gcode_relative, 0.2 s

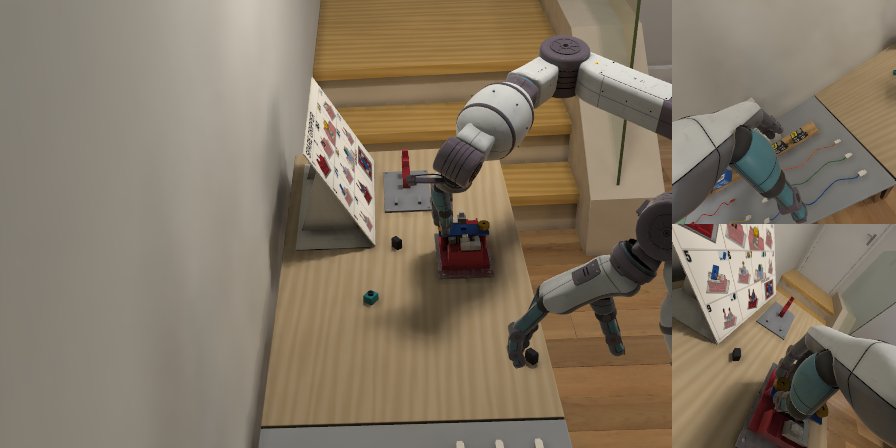R 737 -305 95, 0 0 -100, 1 -100 0, 22, tips 20 34 152, 34 76 155, 7 75 155. L 614 432 350, 0 0 -100, -100 0 0, 119, tips 21 14 152, 30 -130 154, 6 -130 154. Base. Camera 872 1468 1257, 5 -84 -54, -100 -2 -7

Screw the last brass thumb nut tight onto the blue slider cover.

T1 G91 G1 X0.7 Y0.0 Z0.0 A0.0 B0.0 C13.5 S42.5
T1 M100 (thumb) 0.5 -3.3 0.5
T1 M100 (index) -0.6 11.0 -0.5
T1 M100 (middle) 1.1 9.1 -0.2
